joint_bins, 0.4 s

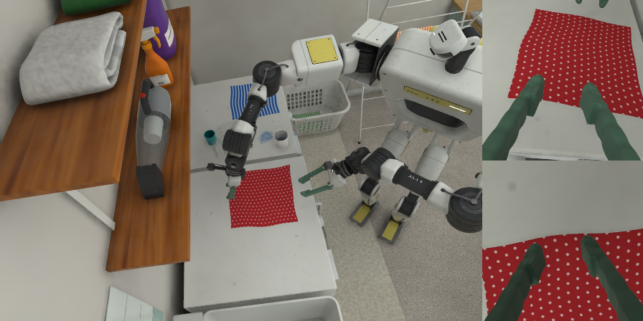R joints 123 41 -107 64 -74 -5 -20, 708 -510 72, 17 -19 -97, -73 -68 1, 44. L joints 109 -5 -99 97 -36 -50 -61, 539 -251 120, 55 -60 -57, -74 -68 0, 44. Torso joints 436. Camera 1079 74 1238, -36 -45 -82, -63 76 -14

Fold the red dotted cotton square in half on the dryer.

128 126 128 125 127 128 128 90 107 101 125 85 152 131 97 91 127
